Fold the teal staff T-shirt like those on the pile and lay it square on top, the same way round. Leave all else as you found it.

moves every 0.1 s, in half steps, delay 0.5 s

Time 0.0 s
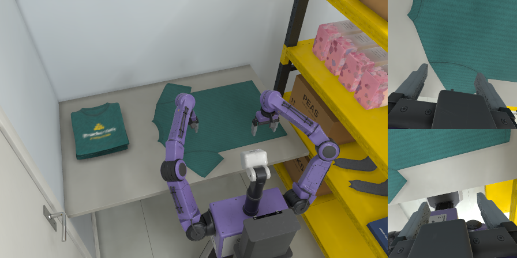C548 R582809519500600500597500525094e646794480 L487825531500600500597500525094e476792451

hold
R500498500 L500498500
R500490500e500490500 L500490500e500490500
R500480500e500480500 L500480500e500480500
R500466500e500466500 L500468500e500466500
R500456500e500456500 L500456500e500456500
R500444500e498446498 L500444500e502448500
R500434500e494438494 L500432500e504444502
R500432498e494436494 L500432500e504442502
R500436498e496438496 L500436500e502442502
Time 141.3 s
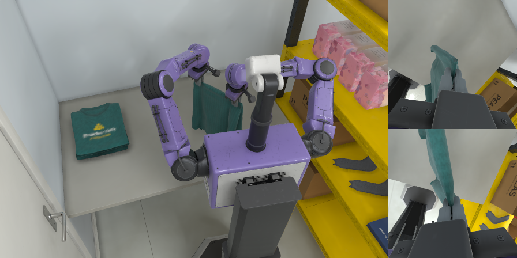C548 R541756513508596527563474573008e620707509 L501756547503595530563475574007e466682456

B508501572
L498498496 B509501577
B509501580
B509501582
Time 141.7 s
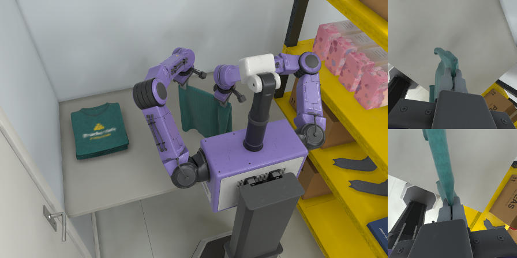C548 R526756512504596528551474582008e604707520 L481756540498595530550475583007e461682444

B509501584
B509501584
B509501583
B509501581
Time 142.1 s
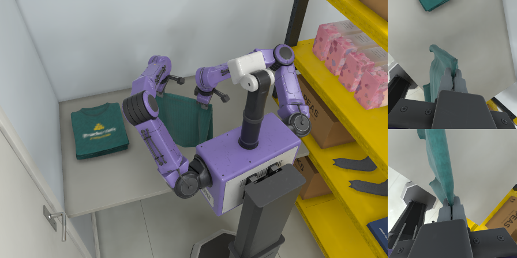C548 R504755507498596528531474591008e578707532 L454756524491595529531475592007e456682427

B509501579
B508501575
B507501570
B507501564
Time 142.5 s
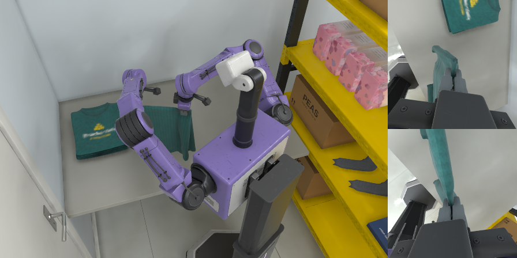C548 R482755496491596527508474596008e548707539 L429756500484595526507475596007e455682406

B507501558
B506500551
B504500543
R502500502 L502498502 B503500534
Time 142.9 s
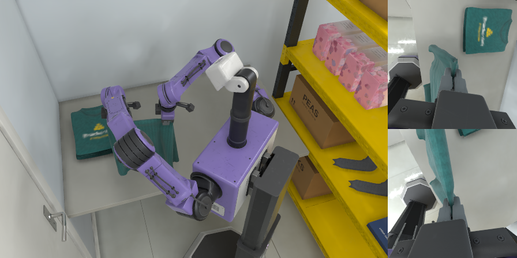C548 R464755482486596524486474596008e520707538 L412756474479595522486475596007e458682388

L504498502 B503500526
B502500517
R502500504 L500500506 B501500508
L500500504 B508500501
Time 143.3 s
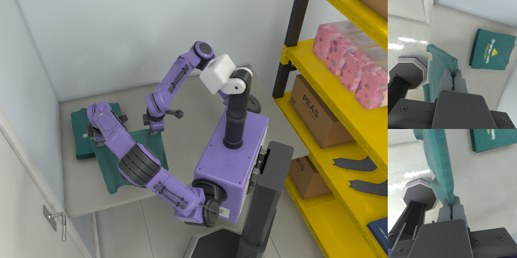C548 R455755470482596522472474592008e501707534 L404756454476595519471475592007e463682377

B522500499
B537500498
R486504504500500498500 B548500498
B554500498
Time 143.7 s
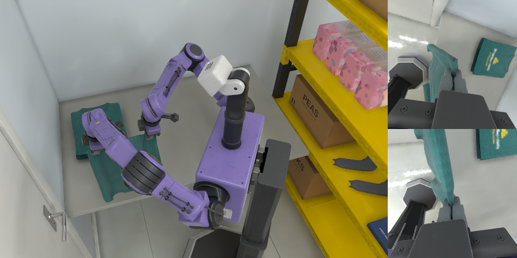C548 R452755466481596521467474591008e494707532 L402756447475595517466474591007e465682373

B552500499
B542500499
B528500499
B512500498
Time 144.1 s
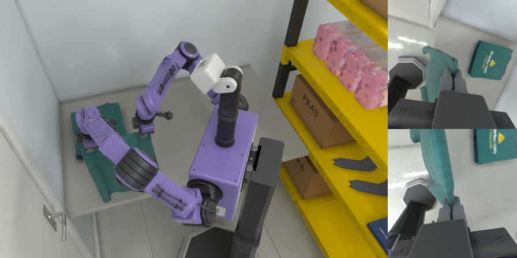C548 R443755469480596521467474590008e486707535 L394755450474595517466474591007e457682376

B505500492
B506500480
L502498502500500500500 B512500464
B517499450
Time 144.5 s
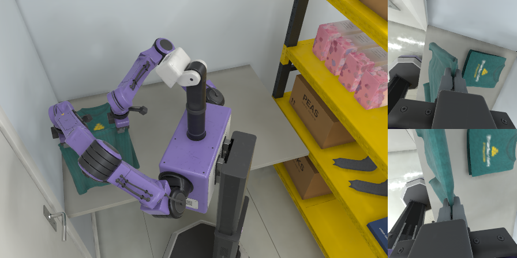C548 R420756477482596521467474591008e464707542 L370757458475595517466475591007e434682383

R492504510 L490506512 B522499439
B525499431
B526498426
B526498423
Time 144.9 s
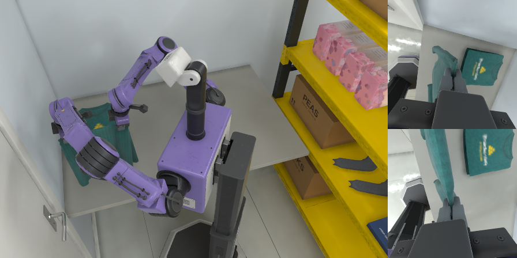C548 R423755481482596522472473592008e467707546 L372755465475595519472474592007e429682388

B526498425
B525498430
B523499437
B519499448
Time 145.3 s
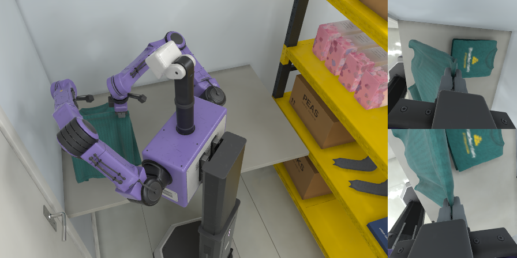C548 R422756503487596525490474596008e480707556 L369756498480595523490475596007e411682410

B514499460
B509499474
L502496492
R500498494
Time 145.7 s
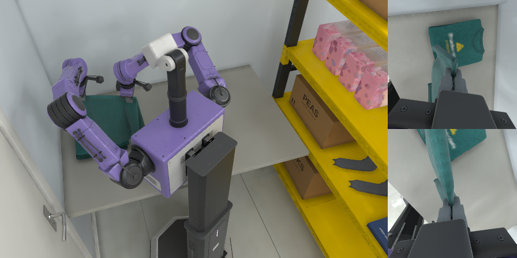C548 R428756524492596527510474596008e495707564 L375756530485595526510475596007e398682435

R496498494 L496498492
hold
hold
hold
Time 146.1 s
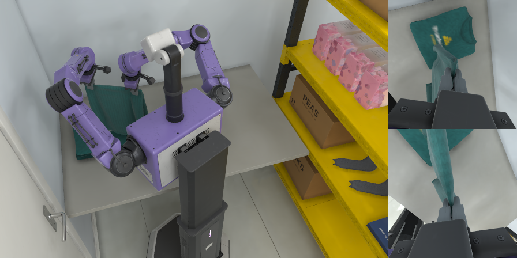C548 R432756532494596527518474595008e502707567 L380756543487595527518475595007e394682446

hold
hold
hold
hold
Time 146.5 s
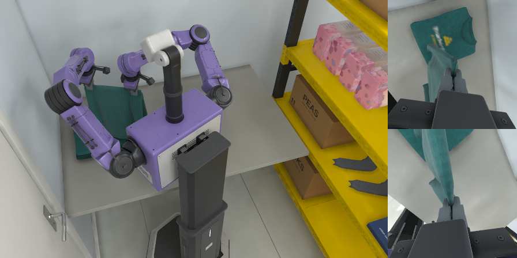C548 R431755531494596528518474595008e501707566 L379756541487595528517475595007e394682445

hold
hold
hold
hold
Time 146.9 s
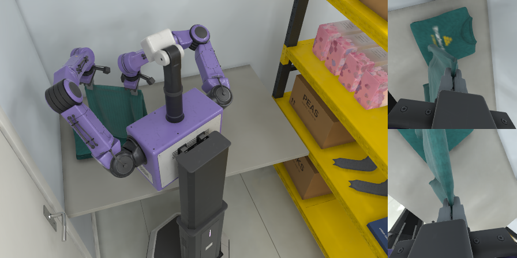C548 R431755531494596527518474595008e501707566 L379756541487595528517475595007e394682445

hold
hold
hold
hold
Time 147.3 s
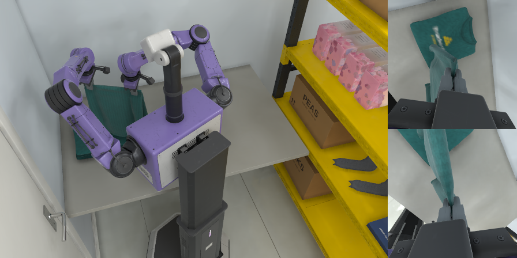C548 R431755531494596527518474595008e501707566 L379756541487595528518475595007e394682445

hold
hold
hold
hold
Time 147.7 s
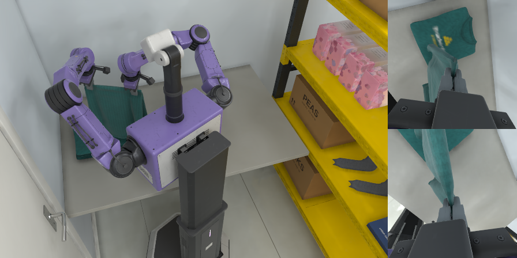C548 R431755531494596528518474595008e501707566 L379756541487595528518475595007e394682445

R498500502
R492500512504498500500 L492500508504498500500
R484500524508494502500 L484500516508496500500
R476500536512492502500 L476502524512494500500
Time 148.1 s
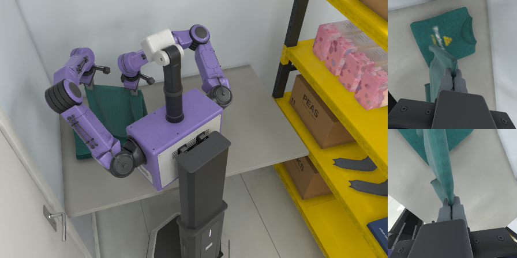C548 R431755531494596528518474595008e502707566 L379756541487595528518475595007e394682445

R470502544514490504500 L470502530514494502500
R466502550516490504500e490520508 L466502534518492502500
R462502554518490506500e488528510 L462500536520492502500
R460502560520488506500 L460500538520490502500
R456502564522486506500 L456502542522490502500
